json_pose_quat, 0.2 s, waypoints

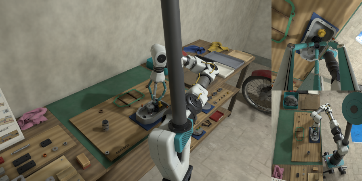R 323 -344 120, 0 0 -100, -97 23 0, 22, tips 0 -16 199, 15 9 199, -15 9 199. Base. Camera -107 584 872, 43 -70 -56, -84 -54 3
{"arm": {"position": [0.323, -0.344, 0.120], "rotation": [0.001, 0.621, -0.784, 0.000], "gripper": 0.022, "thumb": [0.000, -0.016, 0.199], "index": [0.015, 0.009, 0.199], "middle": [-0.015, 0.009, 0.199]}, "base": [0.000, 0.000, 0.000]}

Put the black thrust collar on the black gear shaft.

{"arm": {"position": [0.324, -0.344, 0.118], "rotation": [0.002, 0.621, -0.784, -0.002], "gripper": 0.007, "thumb": [0.000, -0.005, 0.196], "index": [-0.002, -0.002, 0.193], "middle": [0.001, -0.001, 0.193]}}
